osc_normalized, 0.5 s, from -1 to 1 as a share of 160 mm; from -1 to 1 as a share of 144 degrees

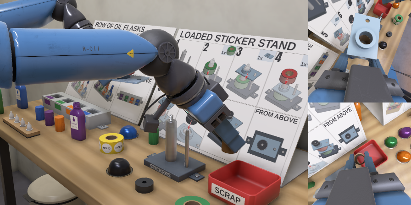R 671 -155 101, 66 -2 -75, -4 -100 0, 28. L 528 161 162, 45 -49 -74, -74 -67 0, 57. Camera 332 -673 357, 33 90 -29, 94 -34 0

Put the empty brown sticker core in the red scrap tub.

[0.099, -0.188, -0.157, 0.000, 0.001, 0.026, 0.51, 0.000, 0.000, 0.000, 0.000, 0.000, 0.000, -0.05]
